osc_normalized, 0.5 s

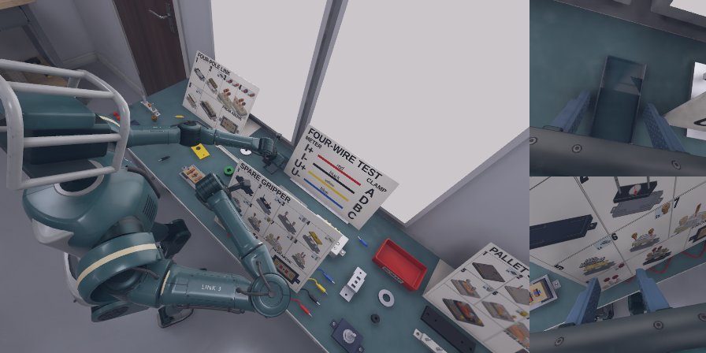R 362 -106 188, 34 4 -94, 8 -100 -1, 50. L 691 107 16, 46 12 -88, 28 -96 2, 73. Base. Camera 191 -473 953, 35 46 -81, 86 -50 9

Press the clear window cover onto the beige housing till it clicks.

[0.000, 0.000, 0.000, 0.000, 0.000, 0.000, 0.09, 0.000, 0.000, 0.000, -0.011, 0.005, 0.000, 0.42, 0.000, 0.000, 0.000]
